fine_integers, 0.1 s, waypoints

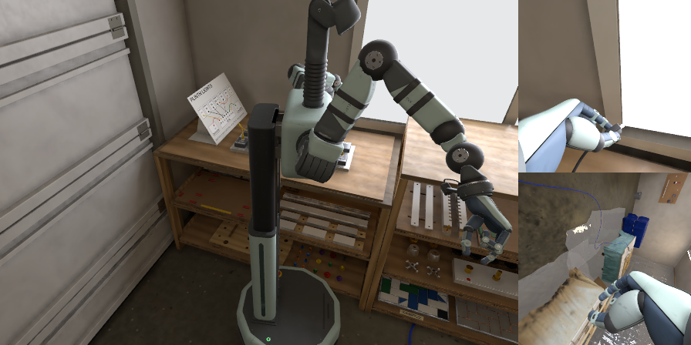R 398 -481 451, -40 -66 -64, 90 -41 -14, 11, tips 12 22 104, 13 56 105, 5 36 62, -8 34 55. L 253 790 213, 59 28 -76, 43 -90 0, 1, tips 16 -31 105, 14 -50 106, 5 -38 53, -8 -37 47. Base. Camera 53 -998 996, -14 80 -58, 99 16 -3
39846,-48115,45141,21113,14582,-11057,1134,1237,2249,10427,1259,5636,10529,520,3650,6214,-838,3389,5520,25293,79031,21323,-27387,-6113,-10212,52,1580,-3064,10527,1383,-4998,10562,527,-3754,5296,-843,-3651,4700,0,0,0

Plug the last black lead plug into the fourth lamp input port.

39883,-48080,45144,21025,14677,-11026,1167,1176,2238,10441,1250,5603,10526,482,3701,6170,-889,3373,5459,24996,78836,21582,-27440,-5922,-9964,33,1629,-4273,10122,1563,-3760,10218,526,-3755,5285,-840,-3563,4694,16,-4,-10
